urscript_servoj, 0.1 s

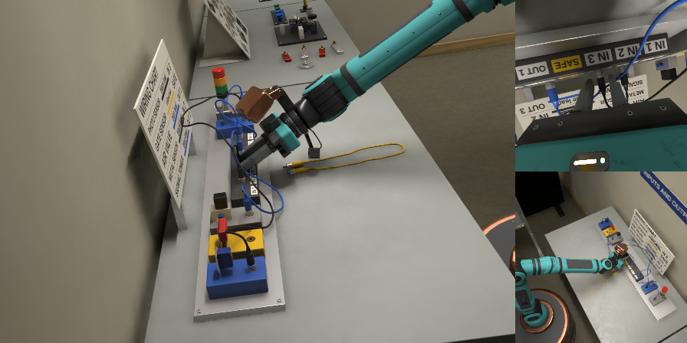R joints 29 2 121 102 22 -113, 745 -283 68, 89 -8 -45, 9 100 2, 27. Camera 1005 703 627, -24 -83 -50, -93 35 -14
servoj([0.5016, 0.0372, 2.1134, 1.7814, 0.3802, -1.9717])
rq_move(191)

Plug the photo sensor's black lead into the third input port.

servoj([0.5046, 0.0317, 2.1176, 1.7813, 0.3841, -1.9713])
